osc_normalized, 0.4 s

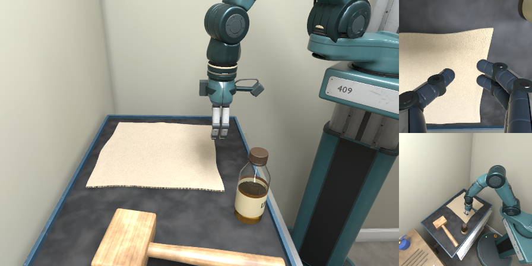R 412 -223 1026, -1 -1 -100, 71 71 -1, 23, tips 0 -19 121, 10 19 122, -10 19 122. Camera 838 87 1316, -66 -56 -50, -66 75 4

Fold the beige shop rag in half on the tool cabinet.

[0.075, 0.094, -0.050, 0.011, 0.003, -0.072, 0.34, 0.000, 0.000, 0.000, 0.000, 0.000, 0.000, 0.000, 0.000, 0.000]
